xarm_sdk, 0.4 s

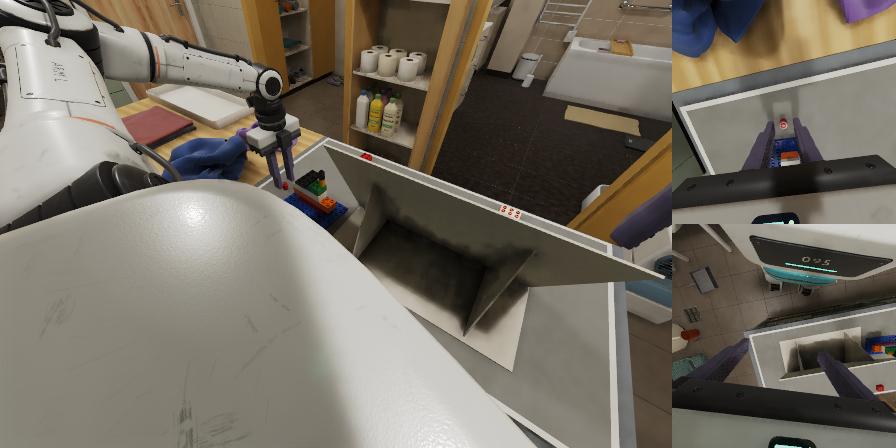R 304 -32 392, 0 0 -100, 1 100 0, 128. L 320 606 44, 1 0 -100, 97 25 1, 34. Base. Head 54 49. Camera 115 64 492, 38 54 -75, 81 -58 0
right.set_servo_cartesian([303.7, -31.6, 391.8, 179.7, 0.0, 179.6])
right.set_gripper_position(850)
left.set_servo_cartesian([320.1, 606.0, 44.1, 179.6, 0.1, 104.7])
left.set_gripper_position(228)
base.move(0.0, 0.0, 0.0)
head.move(54.5, 48.7)

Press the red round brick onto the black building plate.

right.set_servo_cartesian([303.7, -31.7, 391.8, 179.7, 0.0, 179.6])
left.set_servo_cartesian([320.1, 606.1, 31.3, 179.6, 0.1, 104.7])
head.move(54.3, 48.7)
